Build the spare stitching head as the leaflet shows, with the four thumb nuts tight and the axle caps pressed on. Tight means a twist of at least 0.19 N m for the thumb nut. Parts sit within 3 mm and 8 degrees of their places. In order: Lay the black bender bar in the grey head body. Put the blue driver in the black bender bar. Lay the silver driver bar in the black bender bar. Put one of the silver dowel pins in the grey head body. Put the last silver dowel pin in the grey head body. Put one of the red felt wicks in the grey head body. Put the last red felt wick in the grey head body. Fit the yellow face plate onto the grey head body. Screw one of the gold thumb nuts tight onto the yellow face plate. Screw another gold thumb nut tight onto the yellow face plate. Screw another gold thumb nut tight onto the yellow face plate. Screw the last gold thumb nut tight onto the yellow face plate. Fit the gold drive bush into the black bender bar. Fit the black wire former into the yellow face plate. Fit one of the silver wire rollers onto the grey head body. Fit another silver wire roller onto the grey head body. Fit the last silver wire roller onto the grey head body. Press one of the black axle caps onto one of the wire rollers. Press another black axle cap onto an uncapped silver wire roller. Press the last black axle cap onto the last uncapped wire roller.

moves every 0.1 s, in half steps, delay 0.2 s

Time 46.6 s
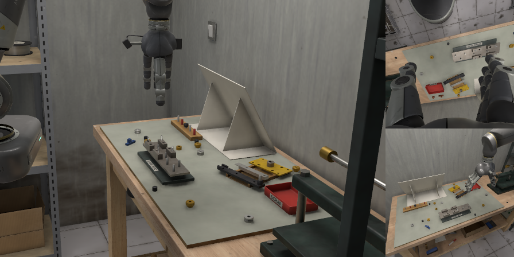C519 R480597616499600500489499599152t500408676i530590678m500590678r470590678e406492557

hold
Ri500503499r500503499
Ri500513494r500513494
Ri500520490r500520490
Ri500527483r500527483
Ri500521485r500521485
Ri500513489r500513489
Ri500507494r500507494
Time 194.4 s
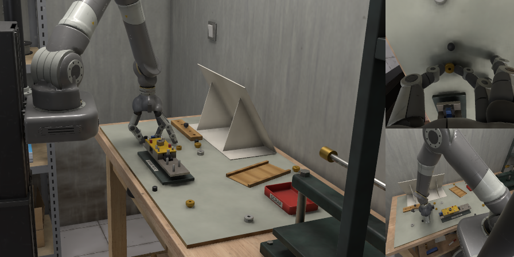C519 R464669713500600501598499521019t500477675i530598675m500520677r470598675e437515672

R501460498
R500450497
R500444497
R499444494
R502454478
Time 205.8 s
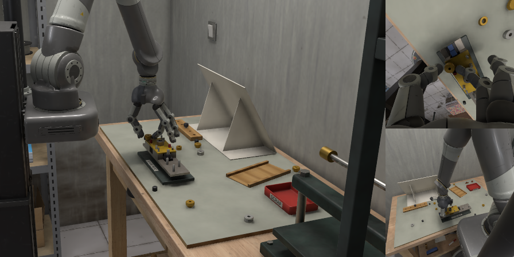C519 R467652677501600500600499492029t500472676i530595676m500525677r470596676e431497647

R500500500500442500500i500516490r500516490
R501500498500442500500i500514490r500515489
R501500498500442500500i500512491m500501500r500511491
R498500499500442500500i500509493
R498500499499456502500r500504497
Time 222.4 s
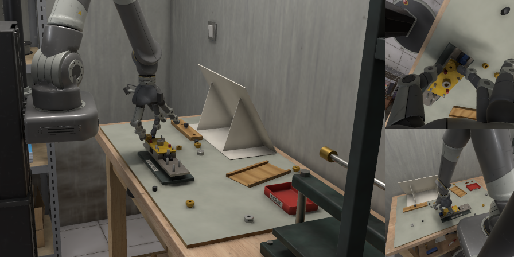C519 R468651678501600501550498587033t500471676i530622659m500527678r470625657e427496648

R501500498499442502500
R502500501500442500500
R500500500500456500500
R501500498500480500500
hold
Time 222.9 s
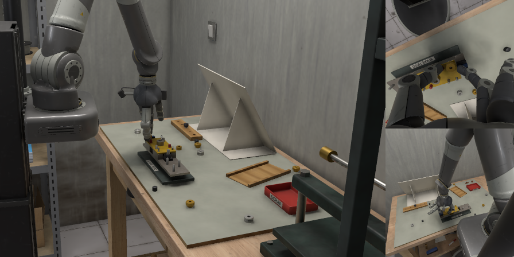C519 R467651679500600501499499600033t500471676i530622659m500527678r470625657e431496645

R500500500
hold
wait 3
Rt500505500i500503498m500494500
hold
Rm500494499
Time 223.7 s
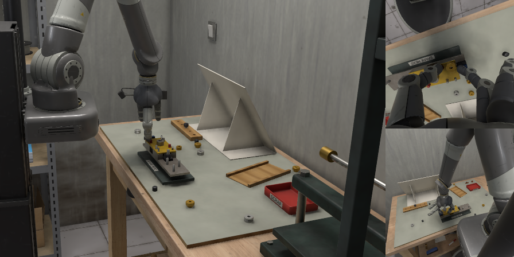C519 R468651679500600501497499600031t500472676i530623659m500526678r470625657e431496645

Rt500505500m500499499
hold
Rt500504500
Rt500504500
Rt500501500
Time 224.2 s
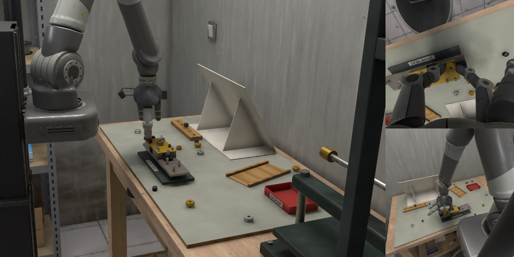C519 R468651680500600501497499600023t500478676i530625657m500524678r470625657e431496645

Rt500502499i500499501m500495499r500498501
Rt500505498i500493506m500490497r500493506
Rr500493506
Ri500492506m500490497r500492506
Ri500492506r500492506
Ri500492506r500492506
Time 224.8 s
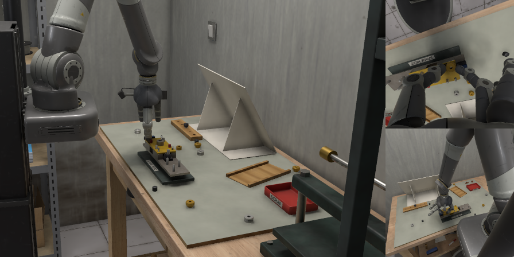C519 R468651679500600501497499600021t500479676i530620661m500523678r470620661e431496645

Ri500492505r500492505
Ri500492505r500492505
Ri500492505r500492505
Ri500492505r500492505
Ri500492504r500492504
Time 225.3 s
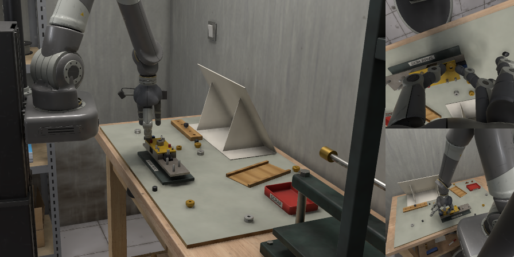C519 R468651680500600501497499600020t500479676i530608670m500523678r470607670e431496645

hold
Ri500496502
Ri500496501r500497501
hold
hold
hold
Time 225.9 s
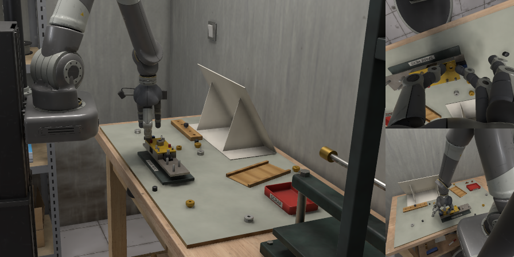C519 R468651679500600501497499600020t500479676i530594676m500523678r470595676e431496645

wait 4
R500500500502516501500
R500500500500546500500
R500500497500566500500
R498500499500572500500t500505499
R500500500500572500500
R500500500500572500500
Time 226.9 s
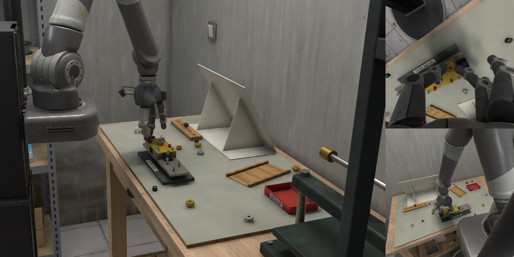C519 R468651679500600501535499594018t500480675i530594676m500522678r470595676e429496647

R500500500500570500500
R500500500500572500500t500504498i500503499m500494498r500503499
R502500501500574500500i500506498r500505498
R500500500500476500500i500507497r500506497
hold
